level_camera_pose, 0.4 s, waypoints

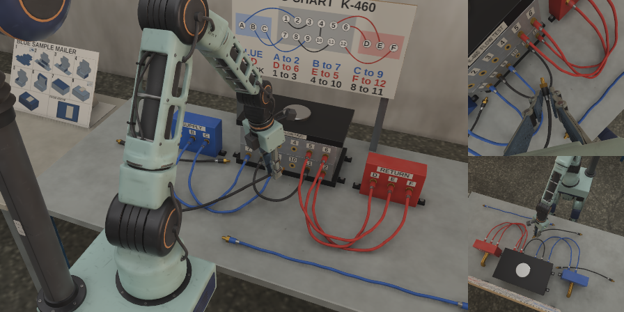R 110 779 959, 22 96 16, 60 -1 -80, 18. Base. Camera 1782, 0 61 80, 100 0 0
R527695490522596516560499420018 B500500500

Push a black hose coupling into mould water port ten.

R538699505513596524587500452000
